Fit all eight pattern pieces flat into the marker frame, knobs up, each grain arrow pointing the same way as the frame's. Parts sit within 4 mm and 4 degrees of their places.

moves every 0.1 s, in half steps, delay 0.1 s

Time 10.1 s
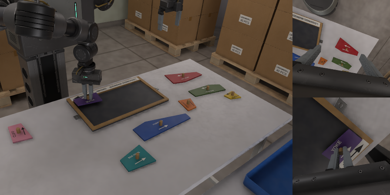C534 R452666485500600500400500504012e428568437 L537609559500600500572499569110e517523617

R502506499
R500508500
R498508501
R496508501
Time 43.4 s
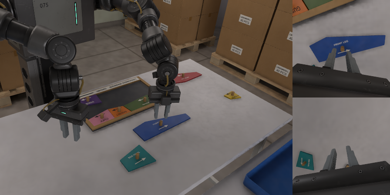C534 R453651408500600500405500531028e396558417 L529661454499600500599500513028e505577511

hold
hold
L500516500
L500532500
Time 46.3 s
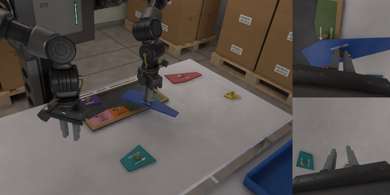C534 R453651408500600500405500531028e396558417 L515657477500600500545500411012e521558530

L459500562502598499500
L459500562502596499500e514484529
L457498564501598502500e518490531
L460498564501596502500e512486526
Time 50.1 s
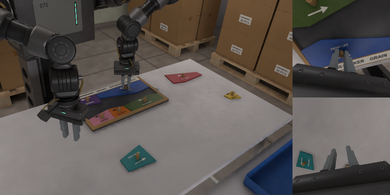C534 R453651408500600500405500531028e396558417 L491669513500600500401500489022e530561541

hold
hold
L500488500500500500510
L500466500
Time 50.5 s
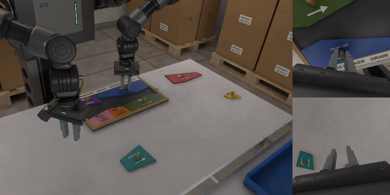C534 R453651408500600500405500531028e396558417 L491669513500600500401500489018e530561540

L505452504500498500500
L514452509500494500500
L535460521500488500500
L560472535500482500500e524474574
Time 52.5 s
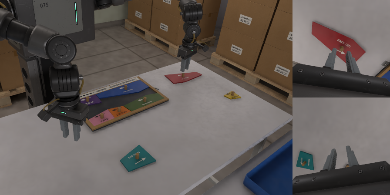C534 R454651408500600500405500531028e396558417 L563662555500600500437500422028e544568607

hold
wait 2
L500498497
hold
hold
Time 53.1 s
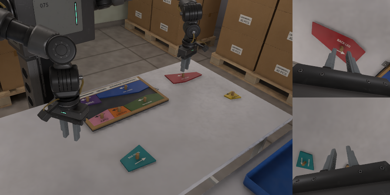C534 R454651408500600500405500531028e396558417 L563661554500600500437500423028e544568607

hold
L498516501500498500500
L498532501
L500538503e505524496
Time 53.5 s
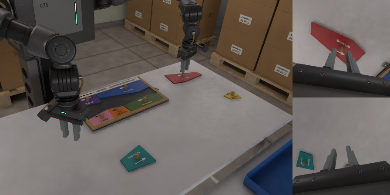C534 R453651408500600500405500531028e396558417 L563664554500600500437500422028e544569606

L500532500e504528499
L500524500e504526502
L498514501
L500506500
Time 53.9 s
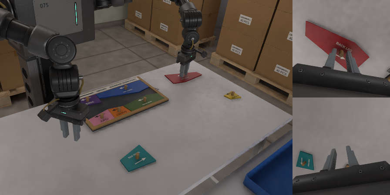C534 R454651408500600500405500531028e396558417 L563670554500600500438500422028e545574606

hold
hold
L500500500500500500472
hold
hold
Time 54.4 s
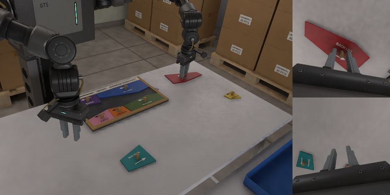C534 R453651408500600500405500531028e396558417 L563670554500600500437500422028e545575606

hold
hold
hold
L498478501
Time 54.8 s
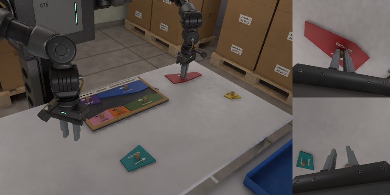C534 R453651408500600500405500531028e396558417 L563670554500600500438500422012e545575606

L497456500
L488444491
L477446482
L458460464
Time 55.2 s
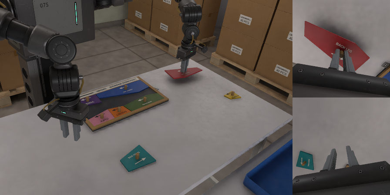C534 R454651408500600500405500531028e396558417 L562662553501600500438500422012e545572607

L438476446501498502500
L416490430e504480438
L402498418500498500500e504482420
L393500412500498500500e502486404
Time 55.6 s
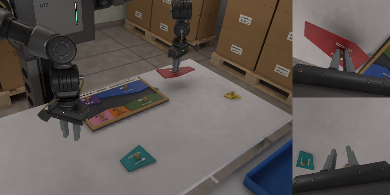C534 R454651408500600500405500531028e396558417 L548657541500600500438501421012e545567599

L392500410500496503500e496490394
L392500410e490490388
L392500410498498501500e482490384
L392500410500498500500
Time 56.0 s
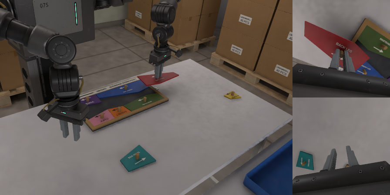C534 R454651408500600500405500531028e396558417 L525657522500600500440500420012e544565578

L392500410500496500500
L395498411
L397500414498498501500e446498386
L409508423498498501500e445502399
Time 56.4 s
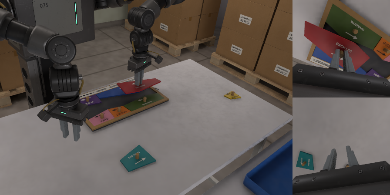C534 R453651408500600500405500531028e396558417 L503657503500600500442501419012e536564551

L425516438
L446520457
L469522475
L487526489
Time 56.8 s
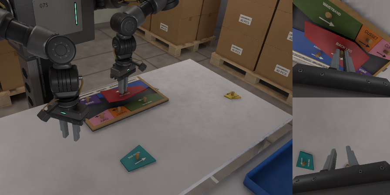C534 R453651408500600500405500531028e396558417 L488661492500600500442500418012e526566533

L498530497500498500500
L500522500
L500512500
hold
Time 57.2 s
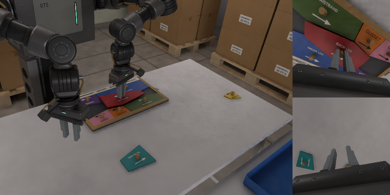C534 R454651408500600500405500531028e396558417 L487666491500600500443500418012e525570530

hold
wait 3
L500500503
hold
hold
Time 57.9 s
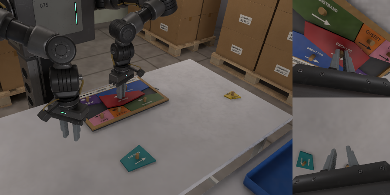C534 R453651408500600500405500531028e396558417 L487666491500600500443500418012e525571530

hold
L501500502493500498500
L504502502488500497500
L502506503490500497500
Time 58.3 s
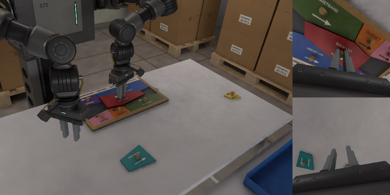C534 R453651408500600500405500531028e396558417 L488666491501600497443498418012e525571531

L502508503
L501506504
L499502506
L498502504
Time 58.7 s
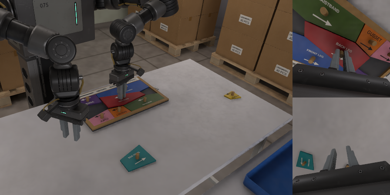C534 R453651408500600500405500531028e396558417 L488668492502600494443497418012e527572532

L500502503503502500500
L500504500507502502500
L500506497508500504500
L500506497507500502500
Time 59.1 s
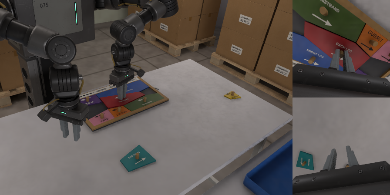C534 R453651408500600500405500531028e396558417 L488668492501600497443498418012e527572532

L500504497504500502500
hold
hold
L500504497500500500514
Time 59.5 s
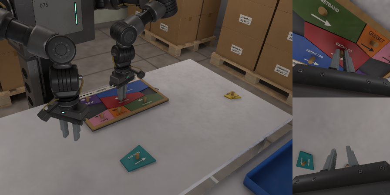C534 R453651408500600500405500531028e396558417 L488669492500600500443500418012e526573531

L500504497500500500507
hold
L500500500
hold
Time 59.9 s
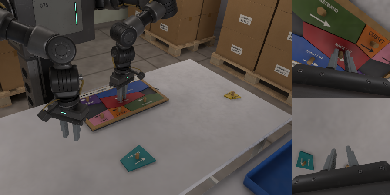C534 R453651408500600500405500531028e396558417 L488669491500600500443500418019e526573530

hold
L500494500500500500510
L500478500
L501460502
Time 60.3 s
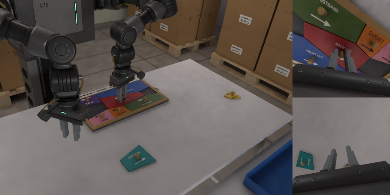C534 R453651408500600500405500531028e396558417 L488668491500600500443500418019e526573530

L511450505
L524452509
L549466519501502502500e521468542
L572480527
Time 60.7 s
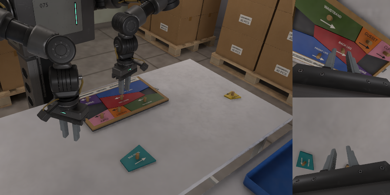C534 R453651408501600500405500531028e396558417 L492659492500600500443500418029e527566534

L595492535500504500500
L610498541
L619500544500504500500
L619500544500504500500
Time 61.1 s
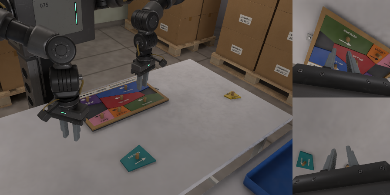C534 R453651408500600500405500531028e396558417 L512657500500600500441500419029e535564548

L619500544502504499500e525496571
L618498542500504497500
L618498542499504498500
L621500543500504500500
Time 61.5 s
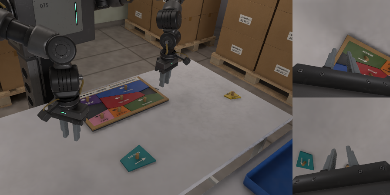C534 R453651408500600500405500531028e396558417 L537657509500600500438500421029e541564563

L622500544500504500500
L622500544500504497500
L618500542500504497500e503502510
L617500541500504500500e499502496
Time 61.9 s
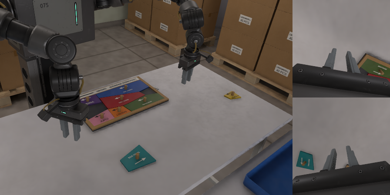C534 R454651408500600500405500531028e396558417 L563657519499600500436500423029e543566572

L618498540499504498500e500512483
L617500541500504497500e500532470
L602502537502504499500
L583502528
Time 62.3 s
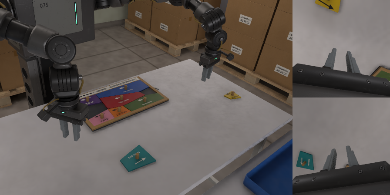C534 R453651408500600500405501531028e396558417 L588657528499600500434499425029e544569569

L557500517500502497500
L534500510500502497500
L515500504
hold
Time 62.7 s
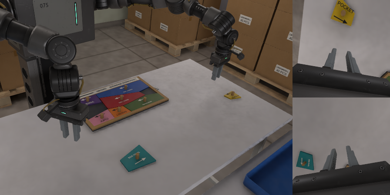C534 R453651408500600500405500531028e396558417 L599657531500600500433500426029e542576559

hold
hold
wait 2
B504500500
B516500502
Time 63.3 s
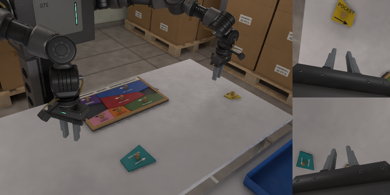C534 R453651408500600500405500531028e396558417 L599657531500600500433500426029e541576558

B531500505
R505506494501500502500 B544500508
B549501509
B545501509
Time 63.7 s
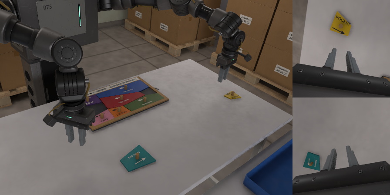C534 R462650400501600500405501531028e405558408 L607656524500600500433500426029e550576550

B535501506
B521500502
hold
hold
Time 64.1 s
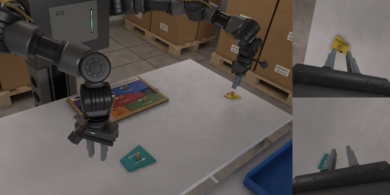C534 R477652389499600501404499529028e419558398 L620658516499600501434500424029e560576542

hold
hold
hold
hold
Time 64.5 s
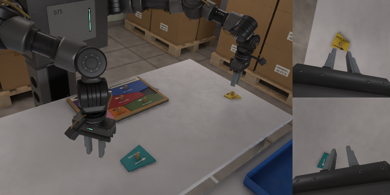C534 R475650391500600500404501529028e419558398 L618656518500600500435500424029e560576542

hold
L496494505
hold
hold
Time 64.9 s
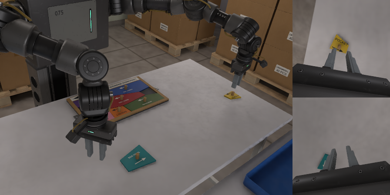C534 R476651390500600500404500529028e419558398 L618657517500600500434500425029e560576541

L503516500
L502530503
L500542507
L500544507e503540498
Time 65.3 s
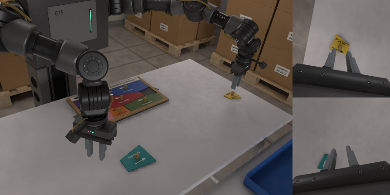C534 R476651390500600500404500529028e418558398 L619660517500600501434500425029e561578542

L502542506500498500500e501538494
L502534503e500526497
L500522500e500514500
L500512500e500508500
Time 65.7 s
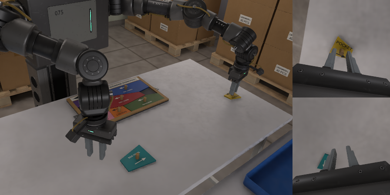C534 R476651390500600500404500529028e418558398 L619669518500600501435500424029e561585541

Le500502500
hold
L500500500
L500500500500500500472
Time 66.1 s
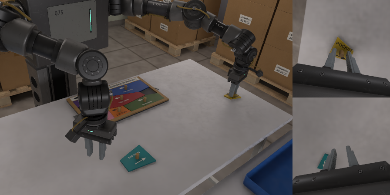C534 R476651390500600500404500529028e418558398 L619670518500600501435500424029e561586541

hold
hold
hold
hold
hold
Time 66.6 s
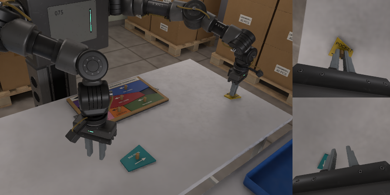C534 R476651390500600500404500529028e418558398 L619670518500600500435500424012e561586541

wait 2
L500478500
L498456501
L488444501
L471448501
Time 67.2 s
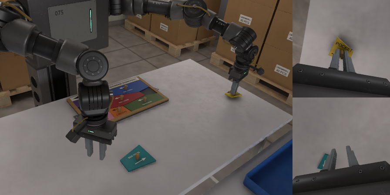C534 R476651390500600500404500529028e418558398 L619666518500600500435500424012e561583542

L448460499
L424476497
L402488496500498500500
L385494493
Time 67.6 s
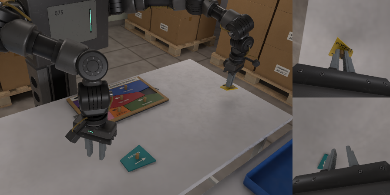C534 R476651390500600500404500529028e418558398 L609658518500600501435501424012e563572556

L377498491500498503500e501486565
L372500492500498503500e498484543
L371502493500496503500e498486528
L372502495
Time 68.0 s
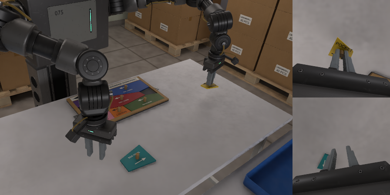C534 R476651390500600500404500529028e418558398 L584657516501600500436501423012e564568570

L373502493
L373502493502498503500e497486482
L373502493502496503500e493474466
L371502493e493478451
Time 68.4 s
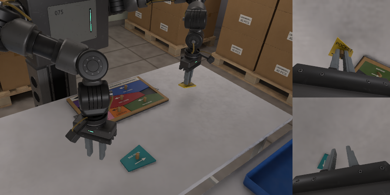C534 R476651390500600500404500529028e418558398 L558657515501600500437500422012e564566571

L373502493e492488440
L379504494501498502500e491492428
L392512495e488496423
L409518495
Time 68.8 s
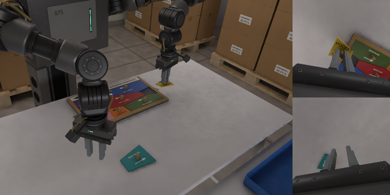C534 R476651390500600500404500529028e418558398 L532657513501600500439501421012e562563559

L434524497502498503500
L459524497
L480528499
L494532502498500501500
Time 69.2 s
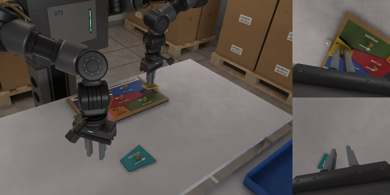C534 R476651390500600500404500529028e418558398 L518661512500600501440501420012e559565546

L500524500
L500512500
hold
hold
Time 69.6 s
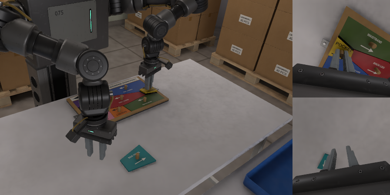C534 R476651390500600500404500529028e418558398 L517666512500600500440500420012e560569544

hold
hold
L500502503509500499500
L498502504516500499500
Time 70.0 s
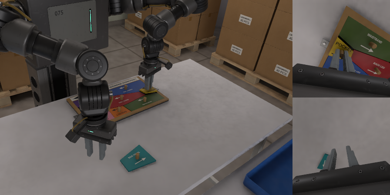C534 R476651390500600500404500529028e418558398 L517666513500600501440500420012e560569544

L497504500513500501500
L499508498
L500508497
L499506496
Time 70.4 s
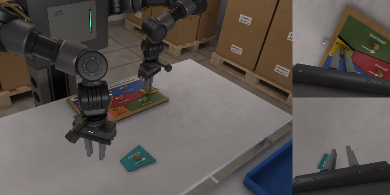C534 R476651390500600500404500529028e418558398 L517667512500600508440506421012e559569540

L498506494499500498500
L498508494497500500500
L499510496493500500500
L498510501490500500500
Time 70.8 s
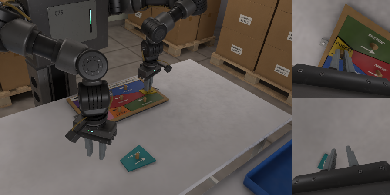C534 R476651390500600500404500529028e418558398 L517668512500600507439505421012e558570539

L498508504490500500500
L498510504493500500500
hold
hold
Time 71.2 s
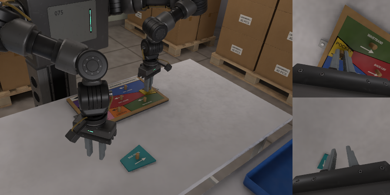C534 R476651390500600500404500529028e418558398 L517668512500600500440500420012e560571542

hold
L498500504
L500492503499500498500
L500488497493498493500
L503490493490496490500
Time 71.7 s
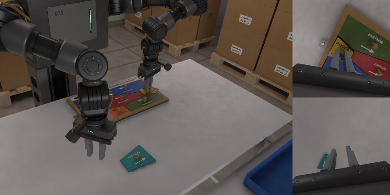C534 R476651390500600500404500529028e418558398 L517668512500600500440500420012e560570543

L501494494491496491500
hold
hold
hold
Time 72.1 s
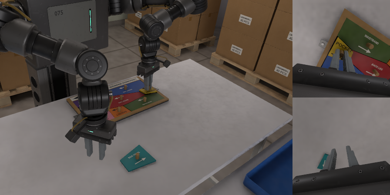C534 R476651390500600500404500529028e418558398 L517666511506600495441499419012e559569541

L500502500493500500500
L502502499487500499500
L502506499487500499500
L501508502
